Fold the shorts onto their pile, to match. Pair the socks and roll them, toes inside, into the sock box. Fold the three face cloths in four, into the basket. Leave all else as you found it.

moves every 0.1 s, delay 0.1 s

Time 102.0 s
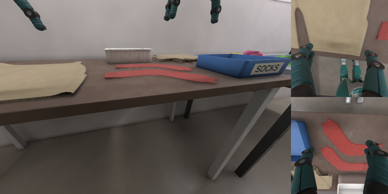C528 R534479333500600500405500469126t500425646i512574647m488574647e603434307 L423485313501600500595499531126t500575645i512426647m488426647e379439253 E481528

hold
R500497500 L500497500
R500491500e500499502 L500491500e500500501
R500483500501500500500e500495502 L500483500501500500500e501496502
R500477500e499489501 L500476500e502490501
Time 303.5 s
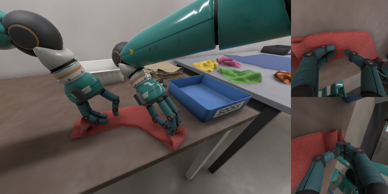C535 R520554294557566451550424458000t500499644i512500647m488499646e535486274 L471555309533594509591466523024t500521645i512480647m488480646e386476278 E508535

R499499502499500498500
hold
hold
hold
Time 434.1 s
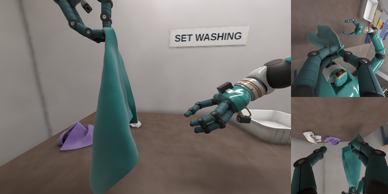C512 R538530319419557511487500401065t500458645i512540647m488541647e617470250 L479472309562579497578438497000t500506642i512491645m488491645e385436264 E508512

hold
hold
hold
hold
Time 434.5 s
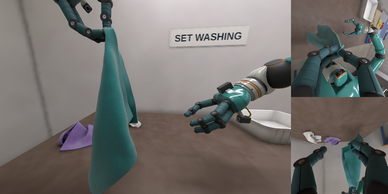C512 R538530319419557511487500401065t500458645i512540647m488541647e617470250 L479472309562579497578438497000t500506642i512491645m488491645e385436264 E508512

hold
hold
hold
hold
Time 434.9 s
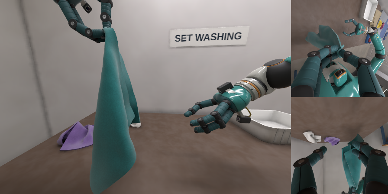C512 R538530319419557511487500401065t500458645i512540647m488541647e617470250 L479472309562579497578438497000t500506642i512491645m488491645e385436264 E508512

hold
R491499501500498502500t500502500i500499500m500499500
R482498502500496504500t500507499i500495499m500495499
R478498502500496505500t500502500i500499500m500499500
R479498503500496505500t500509499i500493499m500493499
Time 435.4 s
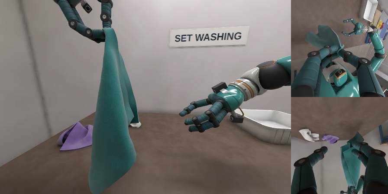C512 R531529320416553507491499400058t500462645i512538646m488538646e614472253 L479472309562579497579438497000t500506642i512491645m488491645e385436264 E508512

R479498502500496505500t500503500i500497500m500497500
R479498502500496505500t500504500i500496500m500496500
R478498503501496505500t500511498i500491499m500491499
R479498503501496505500t500504500i500495500m500495500
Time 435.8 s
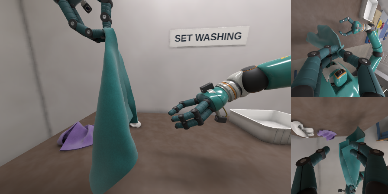C512 R522528321412547502498499400048t500468645i512533646m488533646e609477258 L479472309562579497579438496000t500506642i512491645m488491645e385436264 E508512

R479498502500496505500t500503501i500496500m500495500
R479498502500496505500t500502501i500498500m500498500
R478498503500496505500t500511498i500492499m500492499
R479498503500496505500t500504500i500496500m500496500
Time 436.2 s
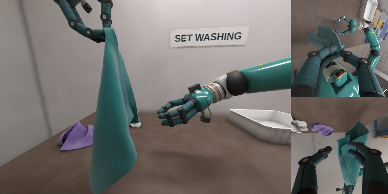C512 R513527322409540496504500400036t500474645i512528646m488528646e603482262 L479472309562579497579438496000t500506642i512491645m488491645e385436264 E508512

R479498502500496505500t500502501i500496501m500496501
R480498502500497505500t500500501i500499500m500499500
R488499502500498503500t500508498i500495499m500495499
R496500501t500502500i500498500m500498500
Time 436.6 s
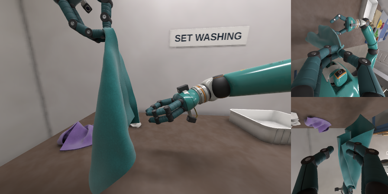C512 R505526322406534492509500400028t500478645i512523646m488523646e597486266 L479472309562579497579438497000t500506642i512491645m488491645e385436264 E508512

Rt500498501i500500501m500500501
Rm500501501
hold
Rt500498500
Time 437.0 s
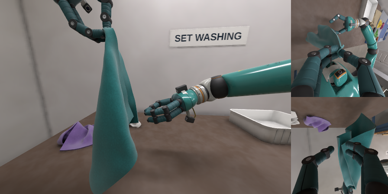C512 R505526322406534492509500400030t500476646i512523647m488523647e597486266 L479472309562579497578438497000t500506642i512491645m488491645e385436264 E508512

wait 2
R495501501
R489503501t500501500i500499500
R486504502
R487503502
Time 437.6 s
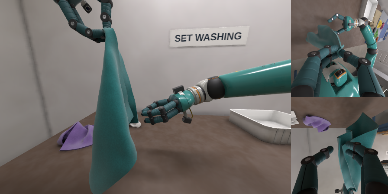C512 R501527323406534492509500400029t500476645i512523647m488523647e595487267 L479472309562579497579438497000t500506642i512491645m488491645e385436264 E508512

R487503502
R488504502m500499500e491500505
R487504502
R488503502t500503500i500497500m500496500
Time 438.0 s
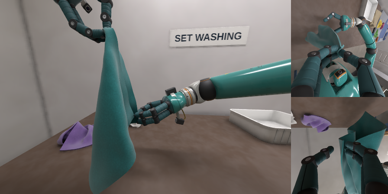C512 R496528324406534491509500400028t500477645i512522647m488523647e590487269 L479472309562579497579438497000t500506642i512491645m488491645e385436264 E508512

R492501500t500505499i500496499m500496499
R498501498t500503500i500497500m500497500
R501500497t500504499i500497499m500497499
R501500498t500509497i500492498m500493498
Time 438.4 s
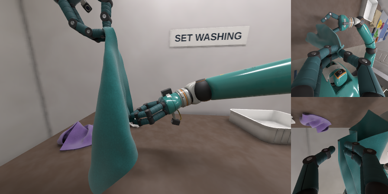C512 R494529323406534491509500400021t500481645i512519646m488519646e590487269 L479472309562579497578438496000t500506642i512491645m488491645e385436264 E508512

R500500498t500504500i500496500m500496500
R500500498t500502501i500497501m500497501
R501500498t500501502i500498501m500498501
R500500498t500503501i500496501m500496501
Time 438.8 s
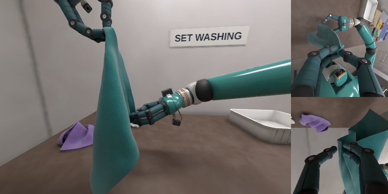C512 R494529323406534492509500400012t500485645i512515647m488515646e591487269 L479472309562579497578438497000t500506642i512491645m488491645e385436264 E508512

R500500498t500504500i500495500m500495500
R500500498t500505500i500495500m500495500
Rt500505500i500494500m500495500
Rt500505500i500495500m500495500
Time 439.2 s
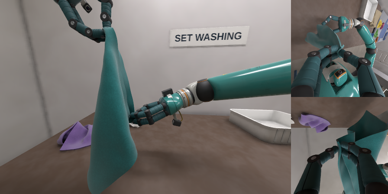C512 R494529322406534492509500400002t500490645i512509647m488509647e591487269 L479472309562579497578438497000t500506642i512491645m488491645e385436264 E508512

Rt500505500i500495500m500495500
Rt500505500i500494500m500494500
Rt500506499i500493499m500493499
Rt500502499i500492499m500492499
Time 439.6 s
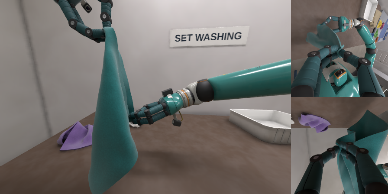C512 R494529322406534492509500400000t500492647i512507648m488507648e591487269 L479472309562579497578438497000t500506642i512491645m488491645e385436264 E508512

Rt500513494i500489495m500490495
Rt500522488i500483491m500483491
Rt500529484i500479488m500479488
hold
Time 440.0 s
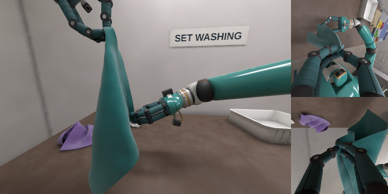C512 R494529322406534492509500400000t500493646i512504647m488505647e591487269 L479472309562579497578438497000t500506642i512491645m488491645e385436264 E508512

Rt500526485
hold
hold
hold
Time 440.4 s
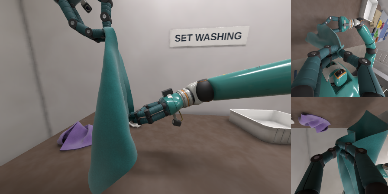C512 R494529322406534492509500400000t500494646i512504647m488505647e591487269 L479472309562579497578438497000t500506642i512491645m488491645e385436264 E508512

hold
R505498500500501497500 L499500502504505499500
R511496500500502493500 L498500503508509498500e500499499
R515494500500502491500 L497500504510511498500
R517494500500502491500 L498500504510511498500
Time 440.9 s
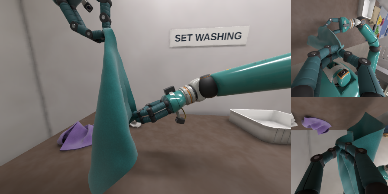C512 R498527322409542494507499400000t500494646i512504647m488505647e594481268 L478472311563577498576438482000t500506642i512491645m488492645e385436263 E508512

R519493501500502491500 L497502506509511498500
R521491501500502491500 L497501507509512498500
R523489501499502491500 L497502507510512497500
R524488500499501491500 L498503507510511497500
